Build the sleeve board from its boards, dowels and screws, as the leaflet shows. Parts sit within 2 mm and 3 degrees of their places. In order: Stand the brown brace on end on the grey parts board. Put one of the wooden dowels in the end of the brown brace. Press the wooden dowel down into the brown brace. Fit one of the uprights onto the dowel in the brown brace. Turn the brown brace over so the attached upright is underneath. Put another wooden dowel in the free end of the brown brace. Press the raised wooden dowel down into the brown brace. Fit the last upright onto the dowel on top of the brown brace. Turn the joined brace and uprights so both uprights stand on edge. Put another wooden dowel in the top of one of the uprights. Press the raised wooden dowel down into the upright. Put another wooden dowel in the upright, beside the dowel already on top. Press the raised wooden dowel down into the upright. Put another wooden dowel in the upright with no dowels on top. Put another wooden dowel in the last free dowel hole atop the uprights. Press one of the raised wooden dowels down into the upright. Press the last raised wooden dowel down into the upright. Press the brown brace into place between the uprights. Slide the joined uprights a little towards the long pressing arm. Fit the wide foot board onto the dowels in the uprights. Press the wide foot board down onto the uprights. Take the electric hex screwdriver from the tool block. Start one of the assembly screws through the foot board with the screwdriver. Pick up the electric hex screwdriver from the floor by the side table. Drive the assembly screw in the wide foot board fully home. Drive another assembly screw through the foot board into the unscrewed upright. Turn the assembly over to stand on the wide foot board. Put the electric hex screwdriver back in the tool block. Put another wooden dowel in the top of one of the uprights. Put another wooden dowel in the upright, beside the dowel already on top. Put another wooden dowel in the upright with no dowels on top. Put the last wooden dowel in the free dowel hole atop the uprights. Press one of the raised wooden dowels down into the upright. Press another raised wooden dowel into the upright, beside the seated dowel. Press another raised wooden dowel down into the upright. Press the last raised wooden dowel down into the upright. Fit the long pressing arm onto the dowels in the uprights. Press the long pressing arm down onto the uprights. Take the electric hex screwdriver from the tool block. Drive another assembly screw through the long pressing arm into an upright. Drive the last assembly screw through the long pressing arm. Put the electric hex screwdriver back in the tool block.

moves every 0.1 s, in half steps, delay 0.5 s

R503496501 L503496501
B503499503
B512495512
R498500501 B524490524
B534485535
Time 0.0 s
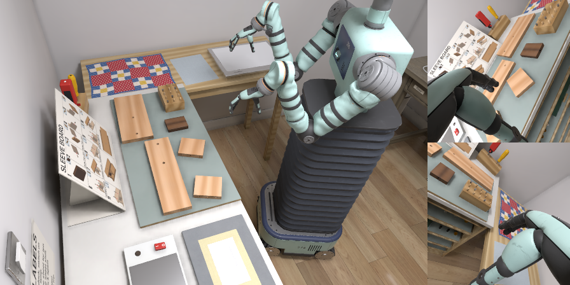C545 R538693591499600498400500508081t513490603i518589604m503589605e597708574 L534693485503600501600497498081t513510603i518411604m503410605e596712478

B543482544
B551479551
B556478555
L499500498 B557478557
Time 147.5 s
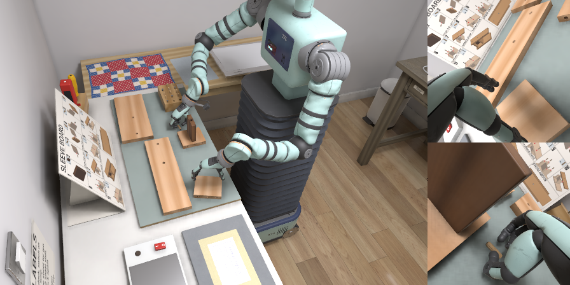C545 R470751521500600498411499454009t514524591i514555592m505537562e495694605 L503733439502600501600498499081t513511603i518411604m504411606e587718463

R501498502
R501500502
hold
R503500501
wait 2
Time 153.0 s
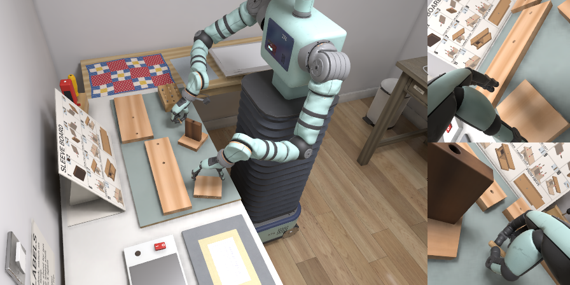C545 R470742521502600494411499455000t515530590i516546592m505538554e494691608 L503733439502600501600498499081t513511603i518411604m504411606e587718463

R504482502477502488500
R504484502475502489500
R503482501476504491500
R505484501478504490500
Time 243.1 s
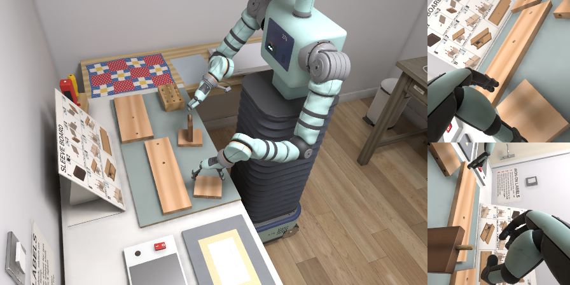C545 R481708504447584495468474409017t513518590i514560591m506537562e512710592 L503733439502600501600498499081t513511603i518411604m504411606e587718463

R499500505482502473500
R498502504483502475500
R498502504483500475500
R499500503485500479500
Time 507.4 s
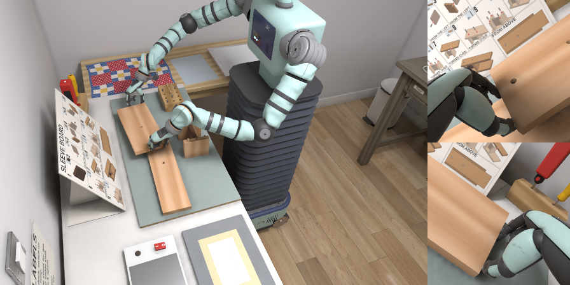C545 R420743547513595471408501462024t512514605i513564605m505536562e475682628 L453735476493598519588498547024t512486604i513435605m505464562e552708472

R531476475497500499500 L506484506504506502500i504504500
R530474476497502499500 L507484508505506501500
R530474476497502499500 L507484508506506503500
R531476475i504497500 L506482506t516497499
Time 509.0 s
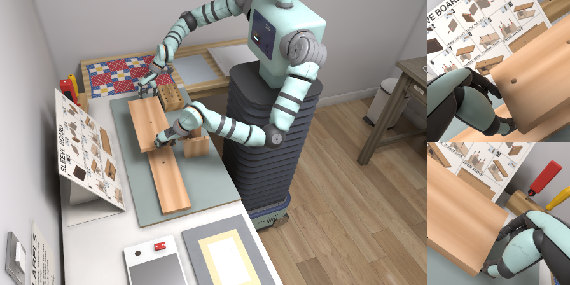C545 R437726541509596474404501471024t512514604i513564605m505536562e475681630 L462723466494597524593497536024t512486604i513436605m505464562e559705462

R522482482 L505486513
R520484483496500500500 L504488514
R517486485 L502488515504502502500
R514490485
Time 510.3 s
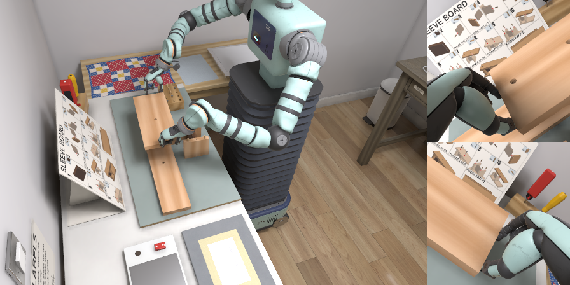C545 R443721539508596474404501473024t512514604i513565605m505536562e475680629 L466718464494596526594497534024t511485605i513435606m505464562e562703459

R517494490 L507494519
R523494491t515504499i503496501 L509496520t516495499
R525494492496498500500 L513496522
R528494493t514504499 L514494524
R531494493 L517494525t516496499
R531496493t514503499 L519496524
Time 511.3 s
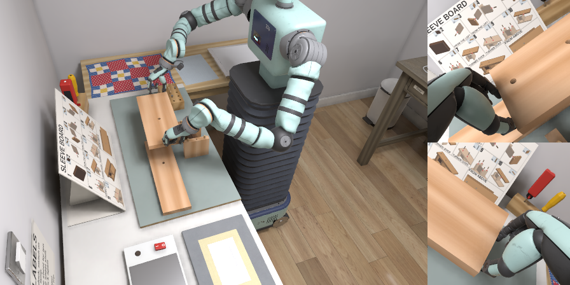C545 R447721540507596474404500473023t512515605i512564606m505536562e476681631 L470718466494596526594497534024t511485605i513435605m505464562e567705459

R532496495i504496499 L520496526t515496499
R532496495496498500500 L521496525
R532494495 L521496525i503504500
R532494495t513503499 L521496525504502502500
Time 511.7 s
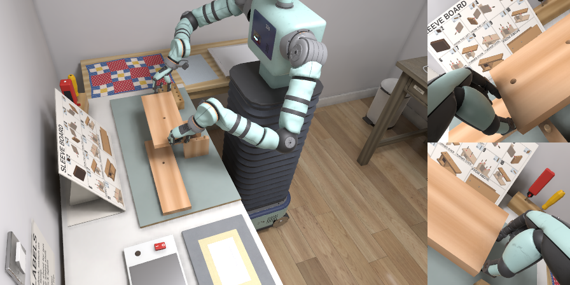C545 R452721542507596474404500473023t512515604i512564606m505536562e477682633 L475718467494597525594497534024t511485604i513435605m505464562e571706459

R532494495 L521496525
R532496495 L521496525i503504499
R532496495t513503500 L521496525
R532496495 L521498525
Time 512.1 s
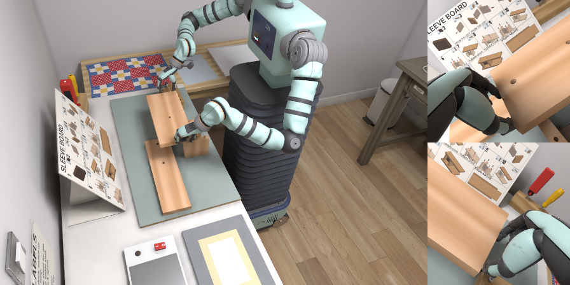C545 R457721543507596474404500473023t512514604i512564605m505536562e478683635 L480718469493597525594498534023t511485604i513436606m505464562e576707459

R532496495 L520496526504500502500
R533496497i504496500 L521498525
R533498497 L521498525
R530500496 L520498523
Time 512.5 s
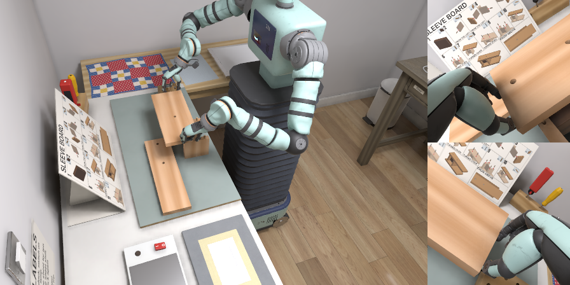C545 R462721545507596474404499473023t512514604i512564605m505536562e479685636 L485718470493597525594499534023t511485604i512436605m505464562e581708459

R530498496 L519500524
R530498496 L519500524
R527500495 L516500523
R525498495496498500500 L513500522
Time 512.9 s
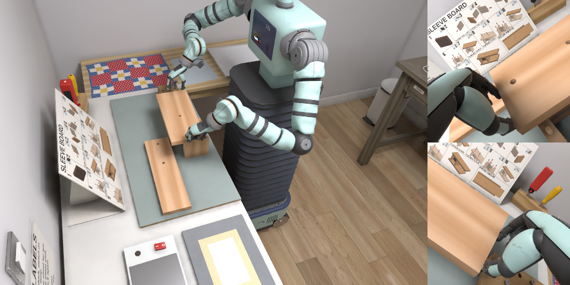C545 R467721546507596473404499473023t512514605i512564605m505536562e481687637 L490719472492597525594499534023t511485604i512436605m505464562e586708460

R522498494 L512498521i504505500
R519498493 L509498520
R517498493t512503499 L505498520
R514496492 L502498520
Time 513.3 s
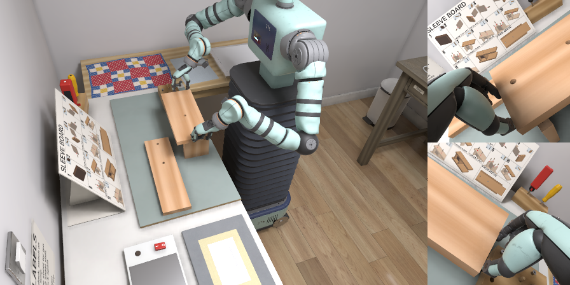C545 R472722548507596473404499473023t512515605i512564605m505536562e483688638 L495719473492597525594499534023t511485604i512436605m505464562e590709460

Ri504495501 L501496518
hold
hold
Ri505496500 L498496517
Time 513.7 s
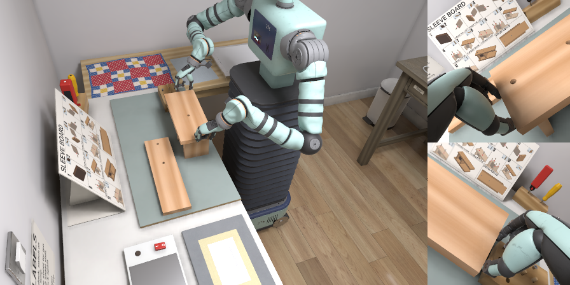C545 R475723549506596473404499473023t512515605i512564605m505536562e484689639 L498720474492597525594499534023t511485604i513436605m505464562e593709461

hold
Rt512502500i505497500
Ri505496500
hold
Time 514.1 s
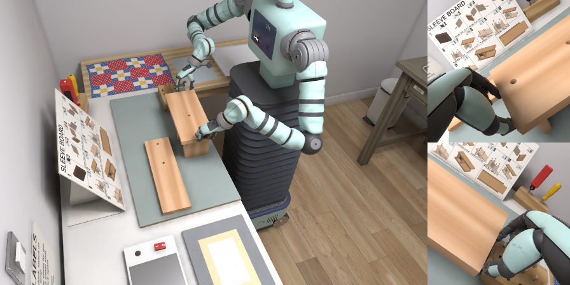C545 R475723549506596473404499473023t512515604i513564606m505536562e484690639 L498720475492597525594498535023t511485604i513436605m505464562e593709461

R510496489 L498496517502502503500i504504500
R510498489i505496499 L498498517
R510500489 L499500519
R508500490496498500500 L499500519
R508500490 L498500517
R510500489 L498502517504502502500
R510500489t511502500 L498502517
R509500488 L498502517
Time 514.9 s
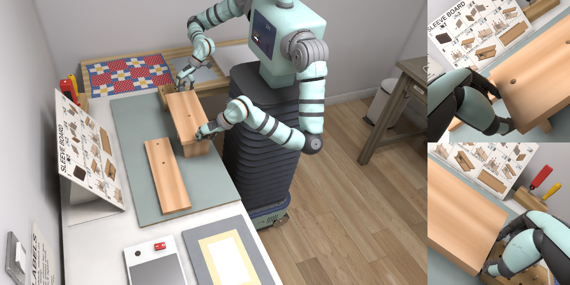C545 R475723549506596473404498473023t512515604i513564605m505536562e484690639 L498721475492597524594499534023t511485604i513436605m505464562e594709461

R509502488 L498504517
R508502490
L498504517
R509500488 L498506517t515497499
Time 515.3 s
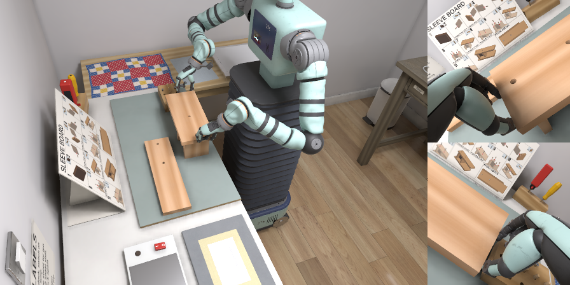C545 R475724549506596473404498473023t512515604i513565605m505536562e485690640 L498721475491597524594500534023t511485604i513436605m505464562e594709462

hold
Rt510501500i504495500
R507498489 L497504515
hold
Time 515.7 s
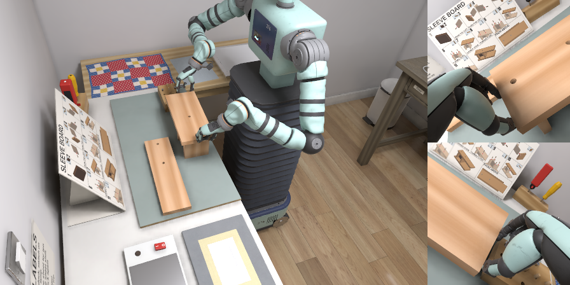C545 R475725549505596472404498473023t512515605i513565605m505536562e485691640 L498722475491597524594500534023t512485604i513436605m505464562e594709462

Lt515497500i503505500
L498502517
hold
hold
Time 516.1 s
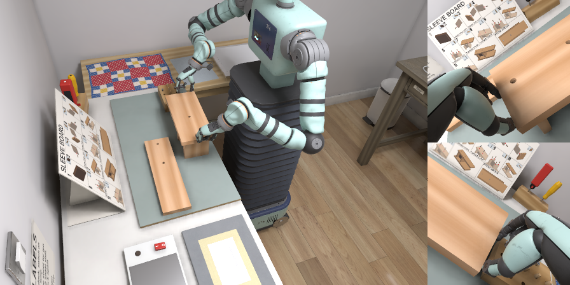C545 R475725549505596472404498473023t512515605i513564605m505536562e485691640 L498722475491597524594500534023t512485604i513436605m505464562e594710462

Ri504496501 Lt515498500
Li503504500
hold
hold
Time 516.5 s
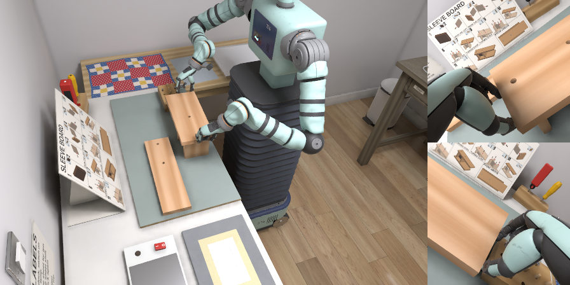C545 R475725549505596472404498473023t512514605i513564605m505536562e485691640 L498722475491597525594500534023t512485604i513436605m505464562e594709462

Rt509501500
hold
R509500488i503497500 Lt515498499
L498504517
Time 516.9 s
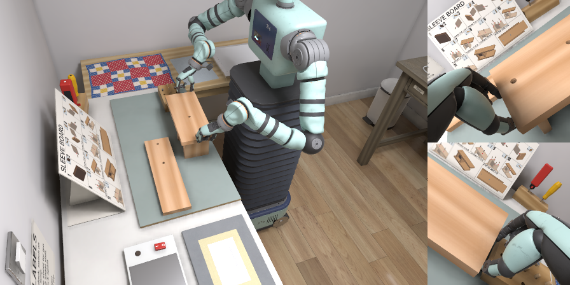C545 R475725549505596472404497473023t512514605i513564606m505536562e485691640 L498722475491597525594500534023t512485605i513436605m505464562e594709462

R511500487 L498506517
Ri504498499
R509502488 L498508517
hold
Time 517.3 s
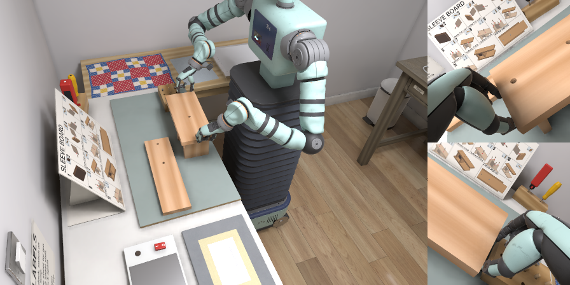C545 R475725549505596472404497473023t512514605i513564606m505536562e485691640 L498722475491597525594500534023t512485605i513436605m505464562e594709462

Lt514499500
L498506517
R508498486 L498504517
Ri505496501 L498500517
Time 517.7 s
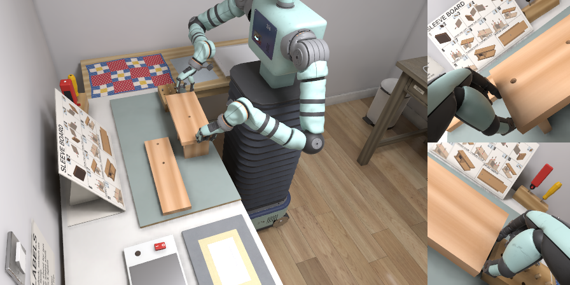C545 R475725549505596472404497473023t511515604i512565605m505536562e485691640 L498722475491597524594500534023t512485604i513436605m505464562e595710462

R509496488 L498496517i503503500
R511494487 L498494517
Rt510500499 Li503503500
L498494517i503502500
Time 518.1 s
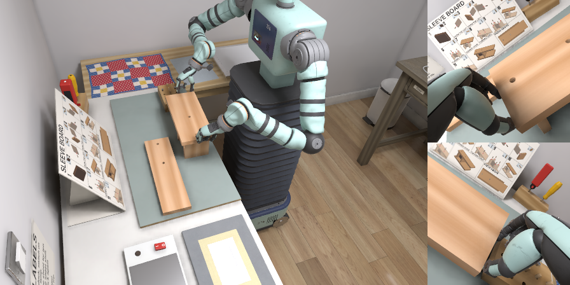C545 R475726549505596472404498473023t511515604i512565605m505536562e485691640 L498723475491597524594500534022t512485604i513436605m505464562e595710462

Lt514499500
hold
Rt511501500
Li503501500
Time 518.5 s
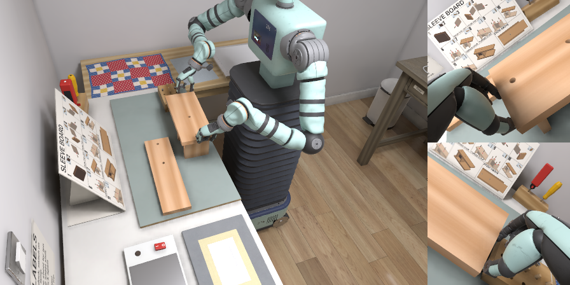C545 R475725549505596473404498473023t511515604i512564605m505536562e485691639 L498722475492597525594500534023t512485604i513437605m505464562e595710462

Rt511501501
hold
Ri506496500 Lt514500499
hold
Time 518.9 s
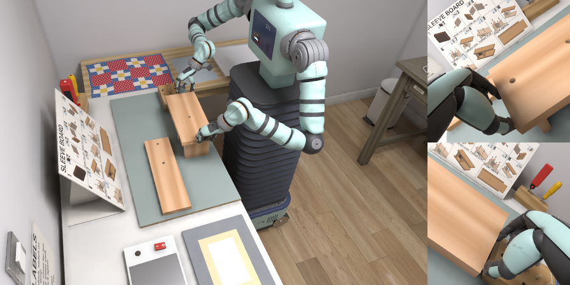C545 R475725549505596473404497473023t511514604i512564605m505536562e485691639 L498722475492597525594499534023t512485605i512437605m505464562e595710462

Rt512500500 Li504500500
Ri506496499 L498494517
hold
Li504500501
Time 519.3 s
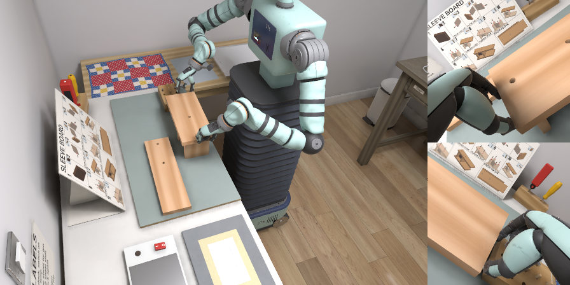C545 R475725549505596473404498473023t511515604i512565606m505536562e485691639 L498722475492597525594499534023t512485605i512437605m505464562e595709462

Rt511497500i506498500 Lt514502500i504497501
R510494489t511495500i506500500 Lt514504500i505495501
R510496489i506501501 L497496518t514505500i505494501
R509498492t511494500i506502501 L497498515t514506500
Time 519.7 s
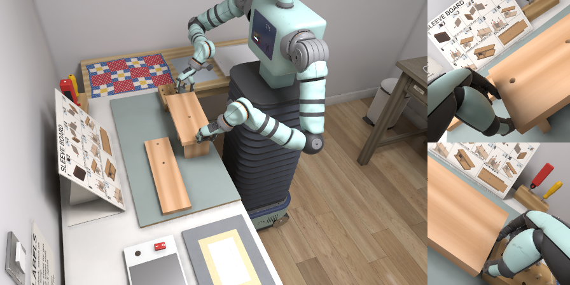C545 R475726549506596473404498473023t512515604i513564605m505536562e485691639 L498722475492597524594500534023t511486604i512437605m505464562e595709462

R507496496t511494500i506503501 L500498512i505493500
R504496500t510493500 L501498506t514507500i505492500
R502494503i505503501 L503496501t513508500i504492500
R498492508i505504501 L505492497i503493500
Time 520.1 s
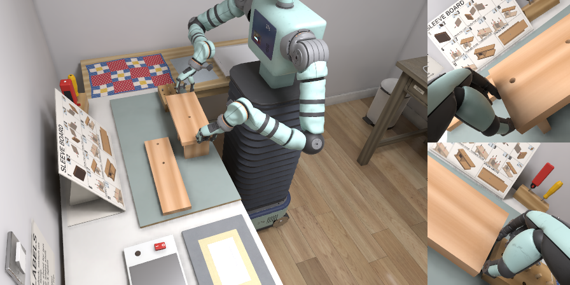C545 R475726549506596473404498473024t512514604i513565605m505536562e485691639 L498722474491597524594500534023t512486604i513436605m505464562e595709462

R498490513t506495500i502504500 L508488493501500502500t509506500i502495500
R502484511498498501500t504497500i500503500 L506488494499500503500t503501500i499497500
R501480506499496503500t496502500i495501499 L504486500499502503500t494497500i496502500
R500470504499490505500t493504500i494500499m500500499 L503480501498504504500t492495500m500500499
